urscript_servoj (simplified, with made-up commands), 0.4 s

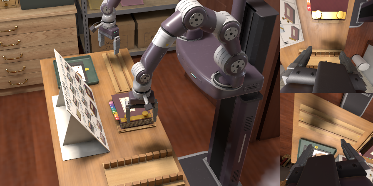R joints 27 23 29 96 2 31 123, 407 -361 997, 2 1 -100, -47 88 0, 94. L joints 1 19 29 99 0 33 -104, 428 196 1012, -1 0 -100, -97 23 1, 94. Torso joints 794. Base. Camera 842 1343 2129, -26 -73 -63, -95 32 2
right: servoj([0.4722, 0.4094, 0.5018, 1.6721, 0.0343, 0.5443, 2.1496])
right: rq_move(0)
left: servoj([0.0204, 0.3349, 0.5120, 1.7285, -0.0044, 0.5766, -1.8202])
left: rq_move(1)
set_torso([0.794])
set_base([0.000, 0.000, 0.0000])

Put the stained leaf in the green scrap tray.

right: servoj([0.4737, 0.3772, 0.5030, 1.7029, 0.0247, 0.5576, 2.1040])
left: servoj([0.0204, 0.3347, 0.5123, 1.7286, -0.0044, 0.5754, -1.8202])
set_base([0.000, 0.000, 0.0004])
